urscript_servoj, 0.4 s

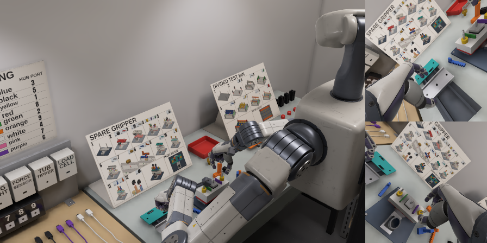R joints 41 26 -71 114 12 -85 64, 473 -25 134, 2 -3 -100, 98 18 2, 25, tips 15 19 124, 15 75 125, 6 43 73, -10 40 63, -22 40 58. L joints 16 56 -48 115 25 -52 42, 461 239 77, -1 -1 -100, -97 25 0, 68, tips 15 -6 125, 24 -88 126, 7 -89 125, -10 -40 66, -22 -39 60. Torso joints 818. Base. Camera -325 947 1059, 63 -60 -50, -69 -72 0
servoj([0.7094, 0.4618, -1.2454, 1.9900, 0.2173, -1.4834, 1.1125]) # right
rq_move(189) # right
set_thumb([0.015, 0.019, 0.124]) # right
set_index([0.015, 0.075, 0.125]) # right
set_middle([0.006, 0.043, 0.073]) # right
set_ring([-0.010, 0.040, 0.063]) # right
set_little([-0.022, 0.040, 0.058]) # right
servoj([0.2850, 0.9833, -0.8308, 2.0103, 0.4427, -0.9120, 0.7407]) # left
rq_move(75) # left
set_thumb([0.015, -0.006, 0.125]) # left
set_index([0.024, -0.088, 0.126]) # left
set_middle([0.007, -0.089, 0.125]) # left
set_ring([-0.010, -0.040, 0.066]) # left
set_little([-0.022, -0.039, 0.060]) # left
set_torso([0.818])
set_base([0.000, 0.000, 0.0000])

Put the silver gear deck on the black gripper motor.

servoj([0.8182, 1.0138, -1.2792, 2.1261, 0.8183, -0.8574, 0.3739]) # right
set_ring([-0.010, 0.040, 0.066]) # right
set_little([-0.021, 0.039, 0.059]) # right
servoj([0.2333, 0.8315, -0.7925, 1.9717, 0.2125, -1.0850, 0.9657]) # left
set_index([0.024, -0.089, 0.125]) # left
set_base([0.000, 0.000, -0.0001])
